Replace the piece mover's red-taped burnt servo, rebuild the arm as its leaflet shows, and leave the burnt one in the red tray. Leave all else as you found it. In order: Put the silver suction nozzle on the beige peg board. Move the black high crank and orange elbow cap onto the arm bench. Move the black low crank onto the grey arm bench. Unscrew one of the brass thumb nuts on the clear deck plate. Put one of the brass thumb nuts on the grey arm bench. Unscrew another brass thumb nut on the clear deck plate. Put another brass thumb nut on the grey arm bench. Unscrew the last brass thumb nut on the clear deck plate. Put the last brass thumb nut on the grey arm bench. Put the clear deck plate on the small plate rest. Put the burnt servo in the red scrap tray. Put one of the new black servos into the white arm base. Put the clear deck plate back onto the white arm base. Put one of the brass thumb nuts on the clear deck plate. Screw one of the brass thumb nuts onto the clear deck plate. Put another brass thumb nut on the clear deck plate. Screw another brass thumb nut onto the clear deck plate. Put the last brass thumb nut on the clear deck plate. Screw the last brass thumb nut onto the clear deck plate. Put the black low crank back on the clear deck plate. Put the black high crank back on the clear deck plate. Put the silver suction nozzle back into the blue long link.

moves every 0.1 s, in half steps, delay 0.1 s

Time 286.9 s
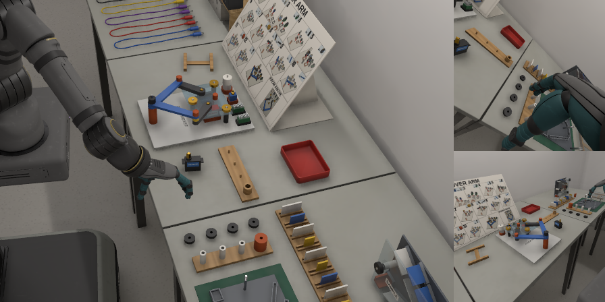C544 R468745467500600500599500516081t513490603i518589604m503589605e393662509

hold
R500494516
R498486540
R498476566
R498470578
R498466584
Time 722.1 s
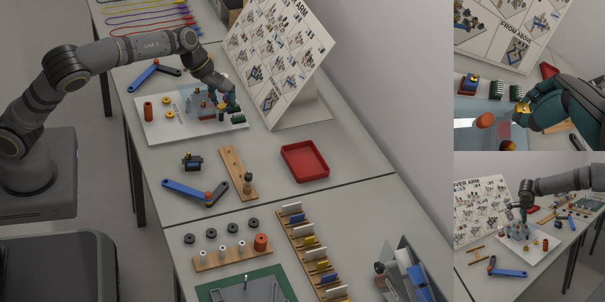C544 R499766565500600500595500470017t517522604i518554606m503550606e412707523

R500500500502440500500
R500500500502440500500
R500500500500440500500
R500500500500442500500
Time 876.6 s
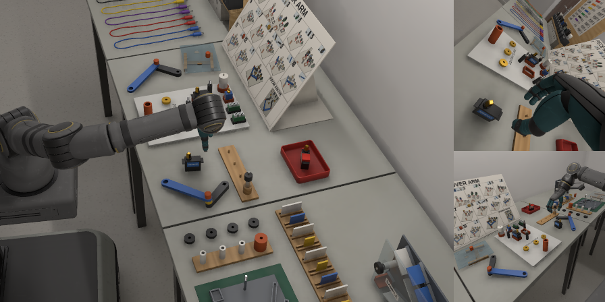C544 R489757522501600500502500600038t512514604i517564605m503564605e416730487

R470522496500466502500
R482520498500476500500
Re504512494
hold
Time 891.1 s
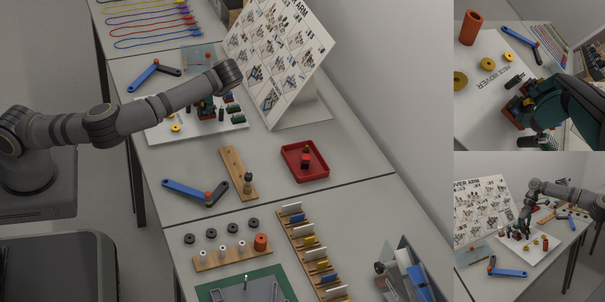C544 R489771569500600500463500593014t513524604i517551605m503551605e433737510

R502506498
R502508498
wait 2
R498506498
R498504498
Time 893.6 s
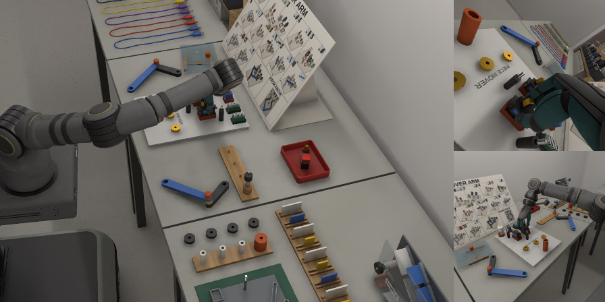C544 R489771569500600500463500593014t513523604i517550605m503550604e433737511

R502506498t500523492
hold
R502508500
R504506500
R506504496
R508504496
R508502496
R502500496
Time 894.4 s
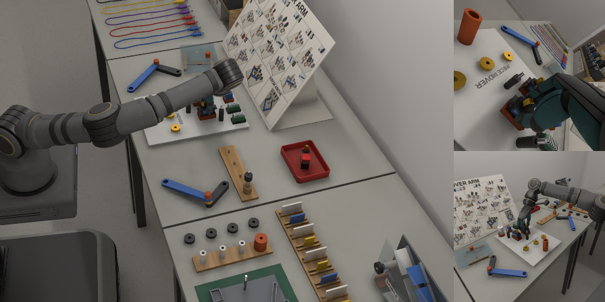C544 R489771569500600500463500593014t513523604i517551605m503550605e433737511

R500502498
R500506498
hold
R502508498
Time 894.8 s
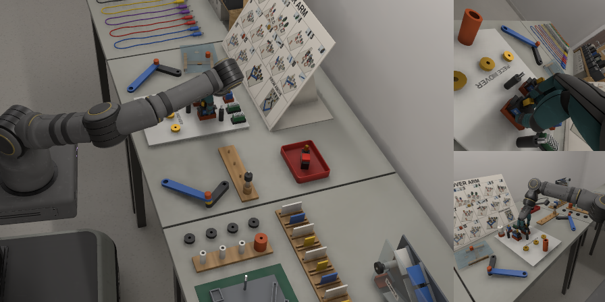C544 R489771569500600500463500593014t513524604i517551605m503550605e433737511

hold
R502506494
R504504492
R504502492
R502500492
R500500496
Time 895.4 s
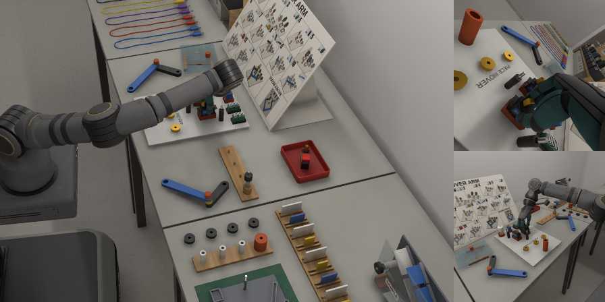C544 R489771569500600500463500593014t512524604i517551605m503550605e433737510

R500504498
hold
R500506498
hold
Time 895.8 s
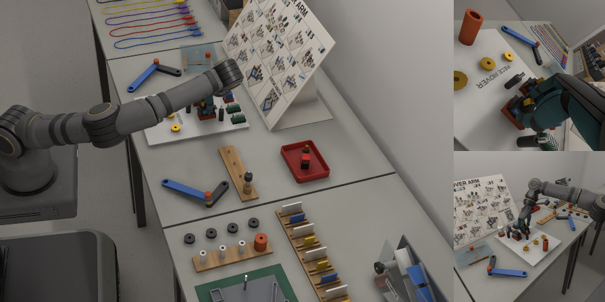C544 R489771569500600500463500593014t512524604i517551605m503551605e433736510

R500506496
R498504494
hold
R498502492
R498500496
R500500498
R500502500
R500504500
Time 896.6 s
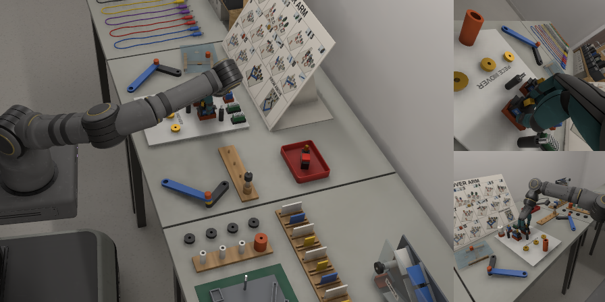C544 R489771568500600500463500593014t512524604i516551605m503551605e432736510

R500506500
hold
R498506498
R496504498
R496502498
hold
R496500502
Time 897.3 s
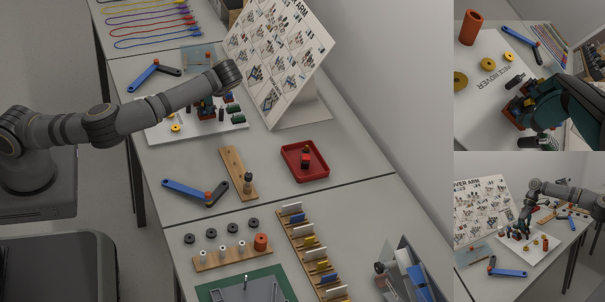C544 R489771569500600500464500593014t511524604i516551605m503550605e432736510

R498500500
hold
R500504500
hold
R500506500
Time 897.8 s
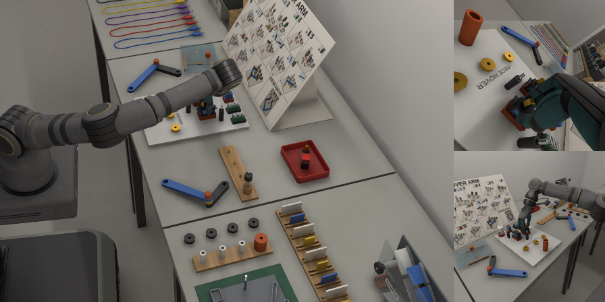C544 R489771569500600500463500593014t512524604i516551605m503550605e432736510

R498506500
R496504500
R496502504
hold
R498500504
R500498502
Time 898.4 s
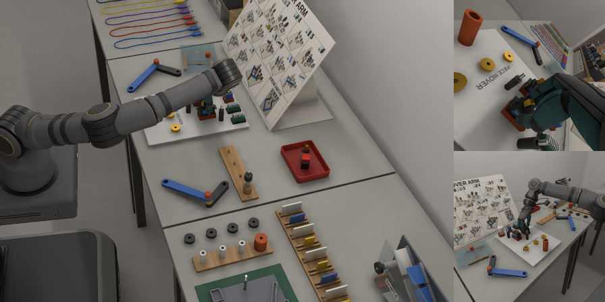C544 R488771569500600500464500593014t511523604i516550605m503550605e432736510

R500500502
R500502500
R500504500
hold
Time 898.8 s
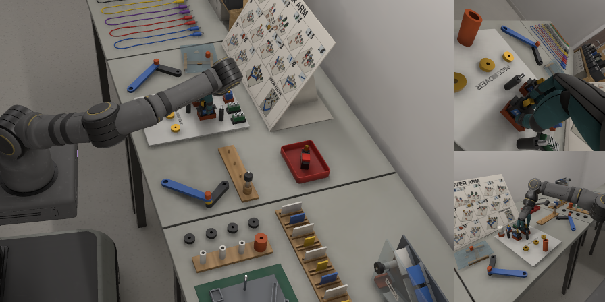C544 R489771569500600500463500593014t512523604i516550605m503550605e432736510

R500506500
R500506504
R500502504
R504500504
R504502504
R504500504
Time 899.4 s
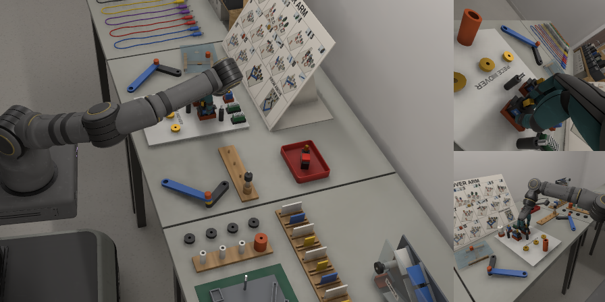C544 R489771569500600500463500593014t512523604i517550605m503549604e433736511

R502500502
R500500500
R500502500
R500504500
R500506500
hold
R502504502
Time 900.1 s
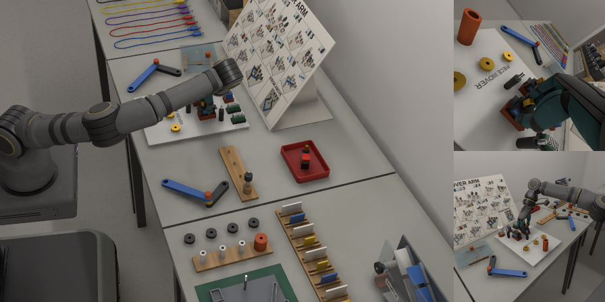C544 R489771569500600500463500593014t512523604i517550605m503550604e433736511

R506502502
R508500500
R506502500
R506500498
R504500498
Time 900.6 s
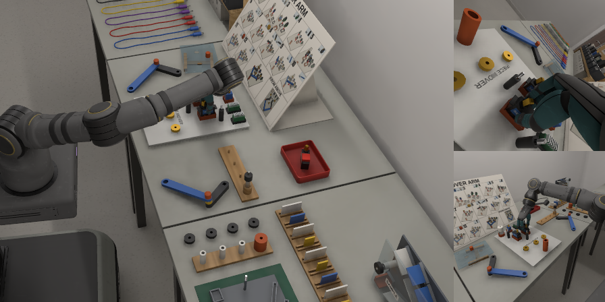C544 R489771569500600500463500593014t513523604i517550605m503550604e433736512

R502502498
R500504498
hold
R502506500
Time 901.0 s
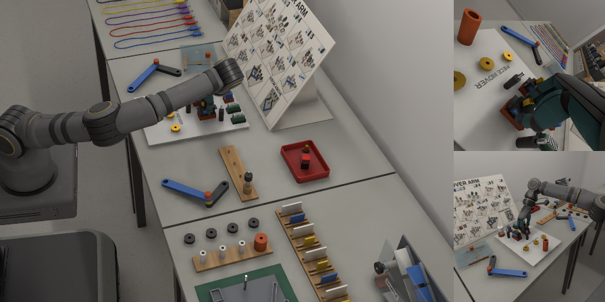C544 R489771569500600500463500593014t513523604i517550605m503550605e433736511

hold
R506504498
R506502494
R508502492
R508500494
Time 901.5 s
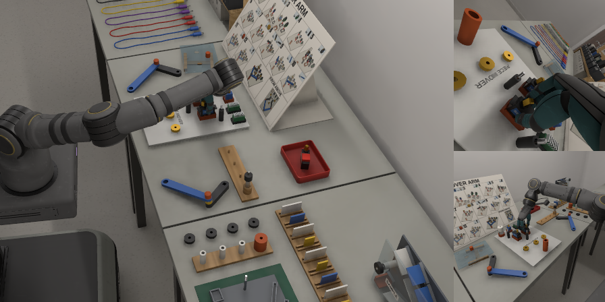C544 R489771569500600500463500593014t513523604i517551605m503550605e433736511

R504500494
R500502498
hold
R500504498
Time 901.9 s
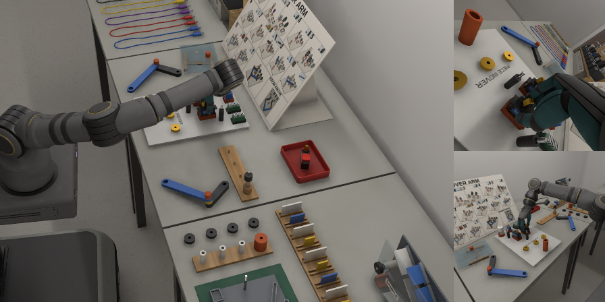C544 R489771569500600500463500593014t513524604i517551605m503550605e433736511

R500506498
hold
R502506496
R504504494
R502502492
R502502490t500522492i501488495
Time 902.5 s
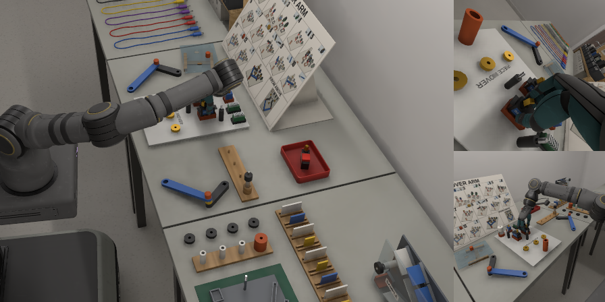C544 R489771569500600500463500593014t512524604i517551605m503550605e433736511

R502500490
R500500494
R500500498
R498504498
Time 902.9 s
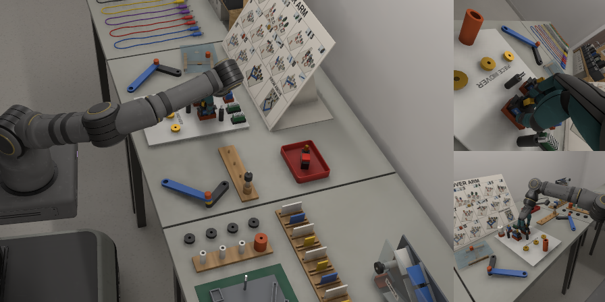C544 R489771568500600500463500593014t512524604i518552605m503551605e433736510

hold
R500506498
R500506496
R500506494
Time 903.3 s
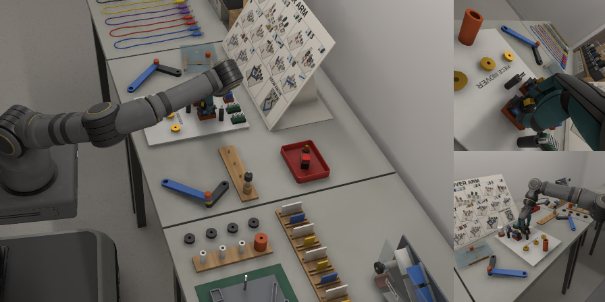C544 R489771569500600500463500593014t512524604i518551605m503551605e432736510

R498502492
R496502492
hold
R496500494
R500500498
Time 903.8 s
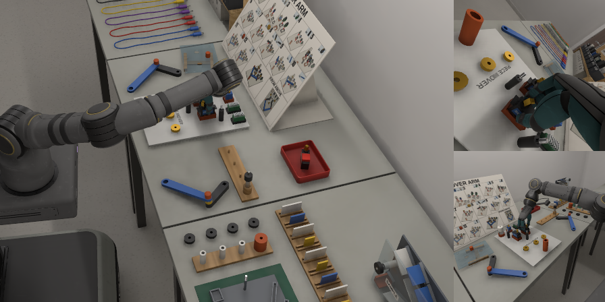C544 R489771568500600500464500593014t511524604i518551605m503551605e432736510

R500502498
R500504498
R500504498
R500506498
R498506496t502522492m501488494
R496504494
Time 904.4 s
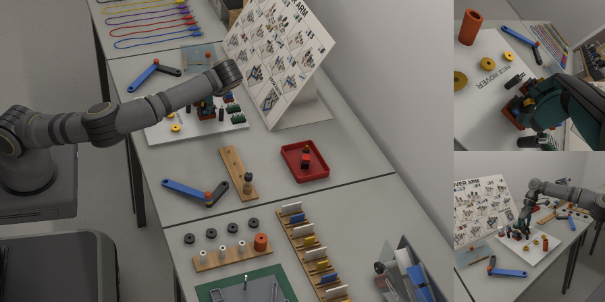C544 R489771569500600500463500593014t512524604i518551605m503551605e432736510

R494502496
R494500498
hold
R496502500
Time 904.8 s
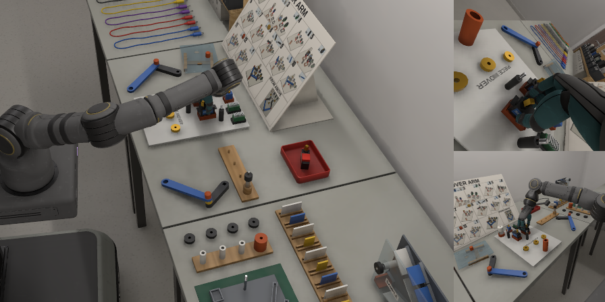C544 R489771569500600500464500593014t512524604i518551605m503550604e432735510

hold
hold
R498502500t502520494i499490497m501490496
R500502500t501508498i499496499m501496499
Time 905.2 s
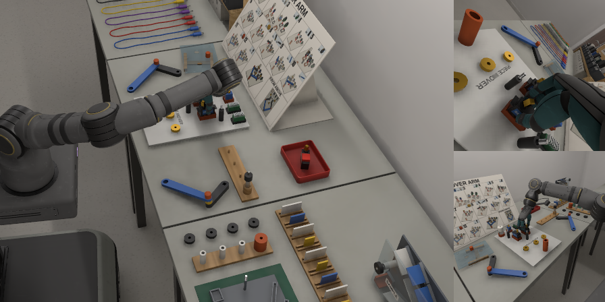C544 R489771569500600500464500593014t512524604i518551605m503550604e432735510

Rt500499500i500501500m500501500
hold
R500502498t500499500i501502500m500502500
Rt500499500i500503500m500502500
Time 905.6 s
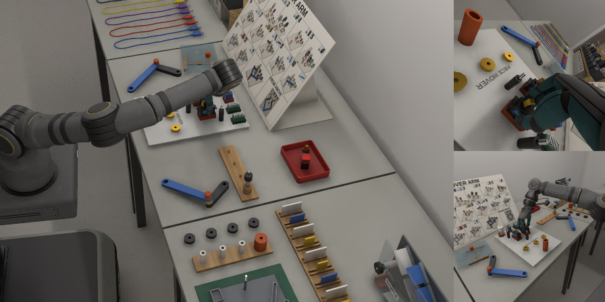C544 R489771569500600500463500593018t511521604i518552605m503552605e432736510

Rt500496500i500505500m500505500
Rt501491499i500510500m500512500
Rt501493500i500509500
hold
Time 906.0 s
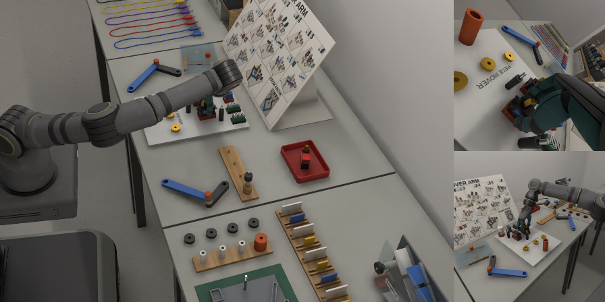C544 R489772569500600500463500593031t512516604i518559605m503559605e432736510

Ri499503500
Rm501501500
Rt500501500
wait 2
R500490500
R500478500
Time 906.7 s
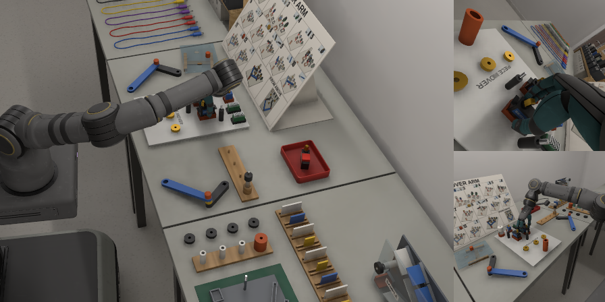C544 R489772569500600500463500593038t512514604i517564605m504564605e432736510

R500468500
R500464500
R500460500500504500500
R502456498500508500500
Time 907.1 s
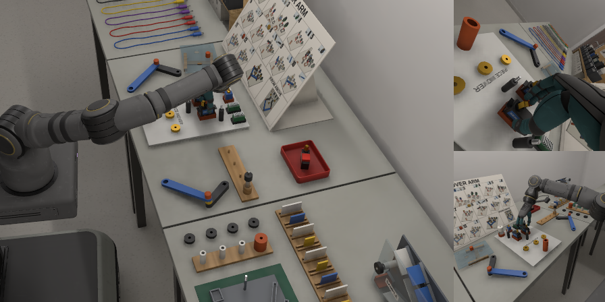C544 R489767569500600500463500593037t512514604i517564605m504564605e432734511

R502450498500514500500
R502450498500516500500
R502462498
hold
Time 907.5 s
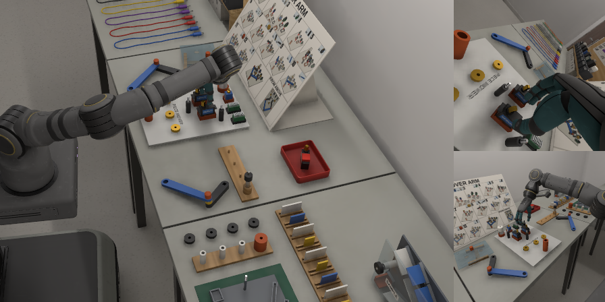C544 R489759569500600500470500595037t512514604i517564605m504564605e431731513

R500490500
hold
hold
hold
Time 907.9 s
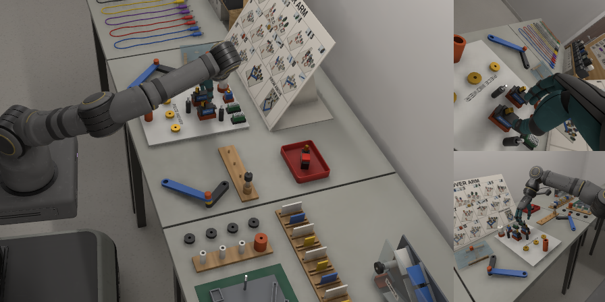C544 R489758569500600500471500596037t512514604i517564605m504564605e431730513

R500494512500512500500t500503500i500498500m500498500
R498488526500522500500i500499500m500499500
R498484538500532500500t501511498i500494499m500497499
R496482544502536500500t500501500i500500501m500500501
R498482544502536500500t501509499i500494500m500497500
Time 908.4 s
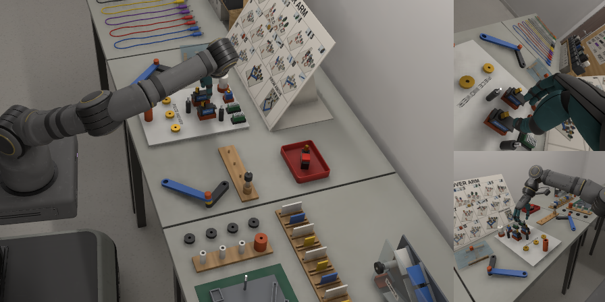C544 R489757571500600500479500598032t513518604i517562605m504563605e430729512

R496484544502538500500t500496501i500501501m500499501
R498488548500540500500
R496494554500542500500e484476502
R498498558500544500500
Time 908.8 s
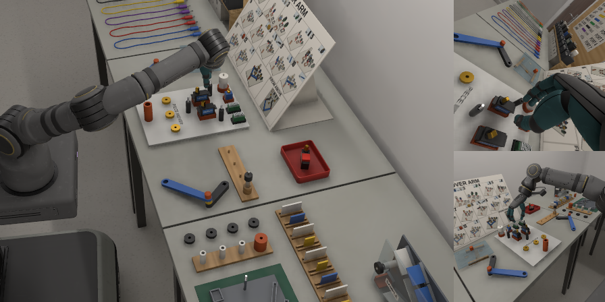C544 R488755578500600500499500600028t513520604i517560605m504561605e427724512

R498502560502544498500
R498502562502544498500
R496502562502544498500
R496504562500544500500
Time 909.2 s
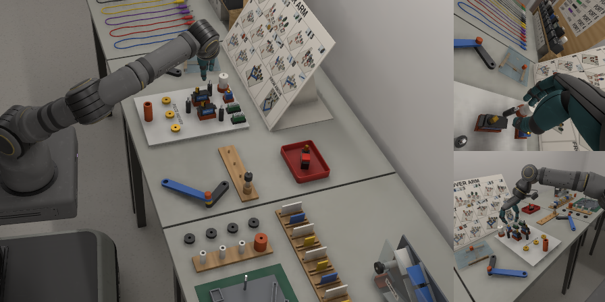C544 R488755588500600500522500597031t513517604i517561606m504561605e425721513

R496502562500546500500
R496502562500546500500
R496500562500546500500
R496502560502544500500
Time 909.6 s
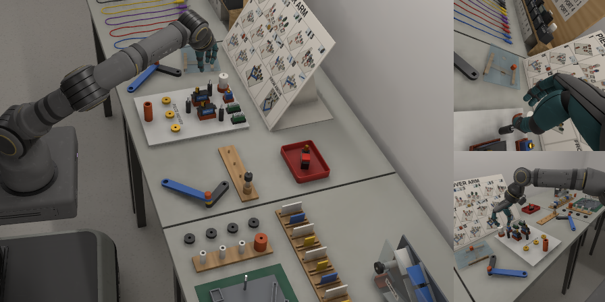C544 R487755597500600500545501589031t513517604i517561606m504561605e422716519

R498502560502544498500
R498504560502544498500
R498502560500546498500
R498502560500546500500
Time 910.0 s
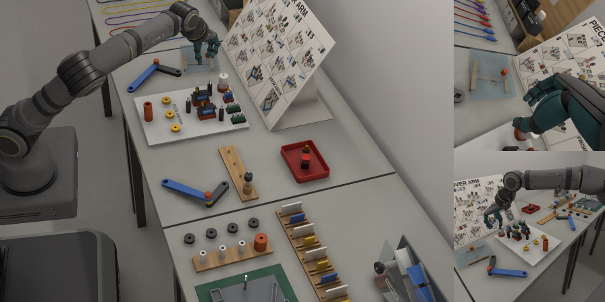C544 R487756607500600500565500576032t513517604i517561606m504561605e419712527

R498502560500546498500
R502510562500544498500
R504518564500544498500
R510526564500544500500
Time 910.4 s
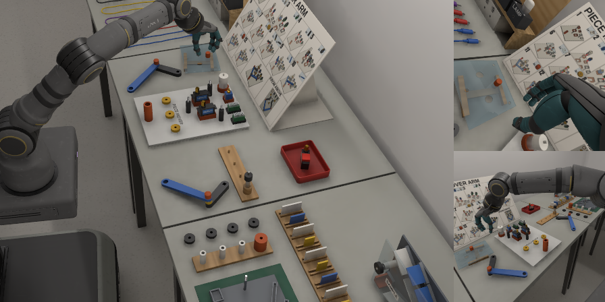C544 R487757617500600500583500556032t513517604i517561606m504561605e417712541

R512530564500546500500
R512530564500546500500
R508530562500544498500
R504530550500534498500
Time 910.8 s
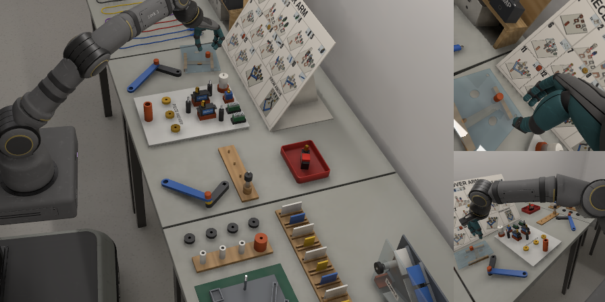C544 R489762627499600500594501535032t513517604i517561606m504561605e418720555

R500528534500524498500
R498526522502516498500
R498524514500512498500
R500518510
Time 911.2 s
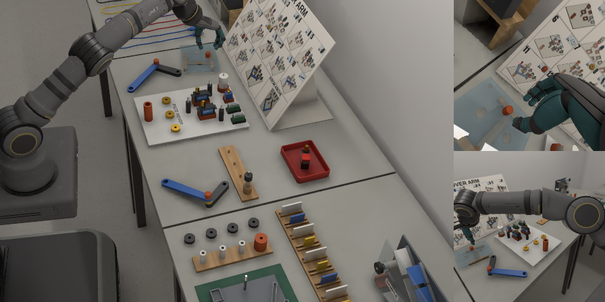C544 R489766633500600500598500522032t513517604i517561606m504561605e418725561

hold
R500504502500502500500
hold
hold
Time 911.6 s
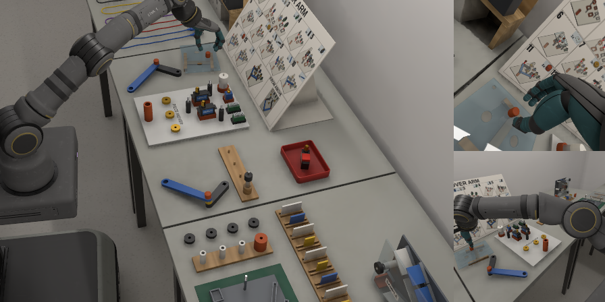C544 R489768634500600500598500519032t513517604i517561606m504561605e418726563

R500498498
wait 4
R500502500
R500508500
R500512502
R500514504
R502512504
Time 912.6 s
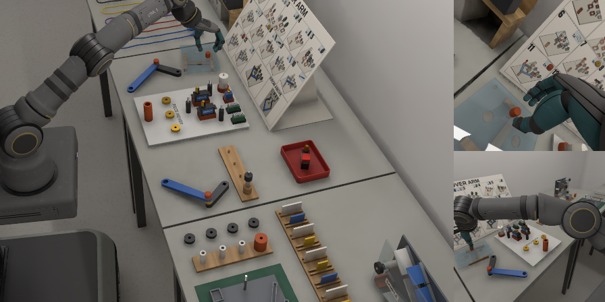C544 R489769635500600500598500519032t513517604i517561606m504561605e418727563

R502512502
R502514500
R500516498
R500516498
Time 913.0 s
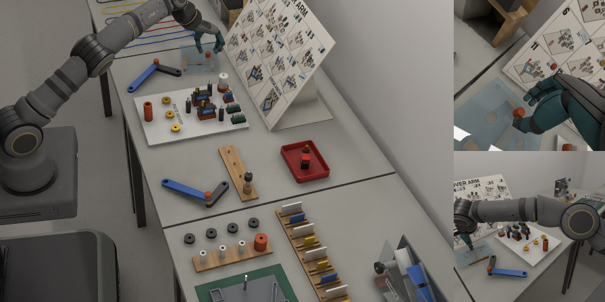C544 R489771635500600500598500519032t513517604i517561606m504561605e418727564

R500512498
R500508500
hold
hold
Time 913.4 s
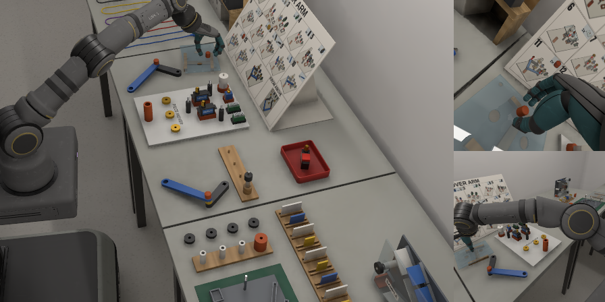C544 R489773635500600500598500519032t513517604i517561606m504561605e418727563

hold
Rt500501500i500498500m500498500
Rt500505500i500494500m500495500
Rm500495500
Rt500505500i500494500m500495500
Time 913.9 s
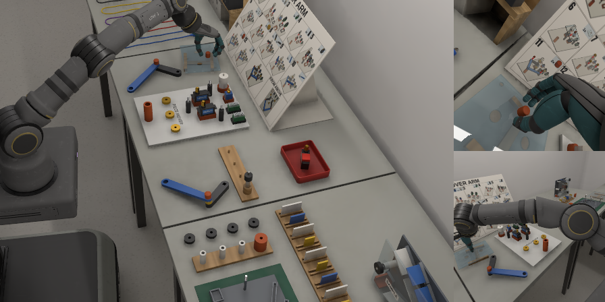C544 R489774635500600500598500519026t513519605i517558606m504559606e418727563

Rt500504500i500494500m500494500
Rt500504500i500494500m500495500
Rt500504500i500494500m500494500
Rt500504500i500494500m500494500
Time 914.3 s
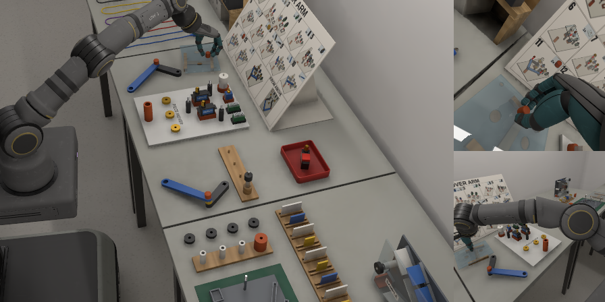C544 R489774635500600500598500519015t513524605i517551606m504552606e418727563

Rt500505500i500494500m500494500
Rt499500500i500498500m500494500
Rt500506498i500495498m500498499
Rt501514495i499491496m500497497
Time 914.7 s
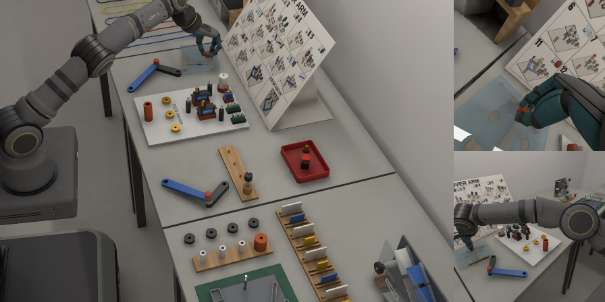C544 R489774635500600500598500519009t513525605i518546606m504547606e418727563

Rt502519493i499489495m500496496
Rt501516495i499491496m500496497
Rm500495498
hold
hold
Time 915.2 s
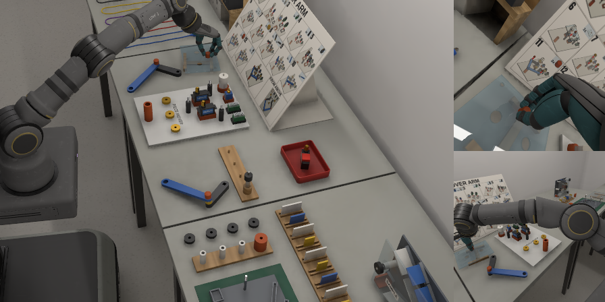C544 R489774635500600500598500519007t513528604i517546605m503548605e418727563

hold
R500496498
R500492498
R500488498
R500486498
R500480498
R500476498
